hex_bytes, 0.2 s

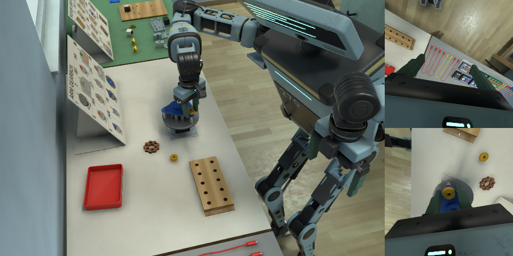R -39 943 1084, 0 100 0, -73 0 -69, 36. L 280 673 560, 0 100 0, 49 0 -87, 110. Base. Camera 1894, -2 69 73, 100 4 0

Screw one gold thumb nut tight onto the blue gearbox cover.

800800800800800800A12800800800800800800000800800800
